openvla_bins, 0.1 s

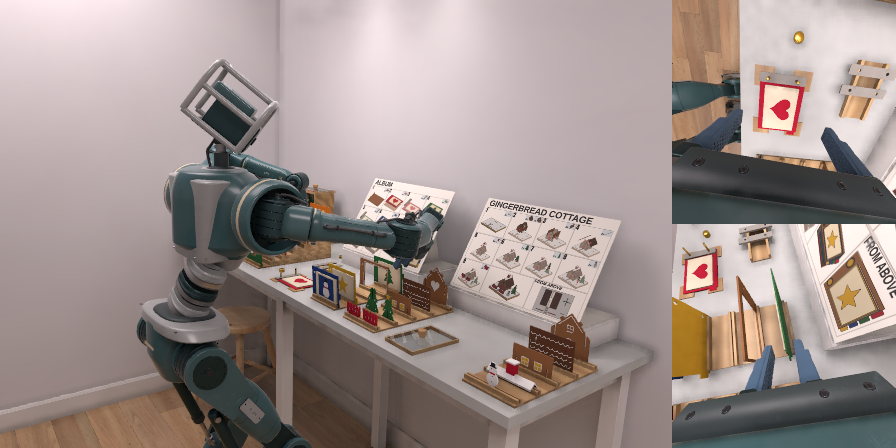R 207 126 1744, -33 67 67, 82 -15 56, 28. L -131 64 1875, -2 98 20, 87 -8 49, 110. Base. Camera 574, 3 -98 -20

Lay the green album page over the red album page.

127 130 131 128 128 128 65 134 117 121 128 131 128 255 128 128 128
